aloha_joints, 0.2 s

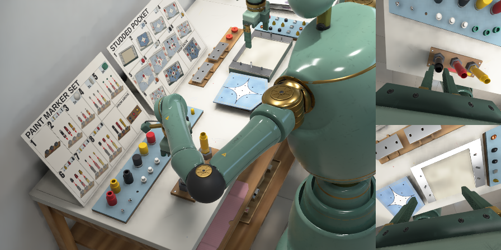R joints 103 54 -90 115 126 -110 96, 466 -242 144, 0 0 -100, 0 -100 0, 110. L joints 96 90 -87 132 123 -108 86, 357 383 131, 0 0 -100, 17 -98 0, 22. Torso joints 250. Base. Camera -441 1212 1379, 48 -54 -69, -81 -58 -11
[1.681, 1.564, -1.510, 2.297, 2.148, -1.880, 1.507, 0.20, 1.790, 0.947, -1.578, 2.003, 2.199, -1.916, 1.673, 1.00, 0.250, 0.000, 0.000, 0.000]

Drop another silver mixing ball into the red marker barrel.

[1.689, 1.555, -1.491, 2.212, 2.182, -1.910, 1.447, 0.20, 1.790, 0.947, -1.578, 2.003, 2.199, -1.916, 1.673, 1.00, 0.250, 0.000, 0.000, 0.000]
